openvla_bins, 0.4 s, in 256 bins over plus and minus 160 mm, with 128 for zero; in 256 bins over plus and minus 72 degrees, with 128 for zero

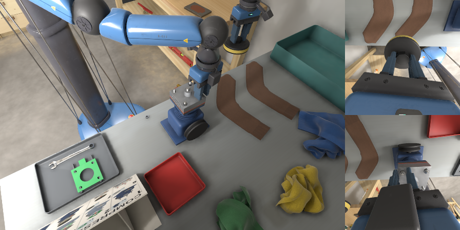R 98 -74 668, 0 57 82, -77 52 -37, 23. L 267 -313 803, 0 57 82, -93 31 -21, 36. Base. Camera 1589, 0 -57 -82

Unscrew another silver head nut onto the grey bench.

128 128 128 128 180 203 63 128 128 128 128 128 128 0 128 128 128
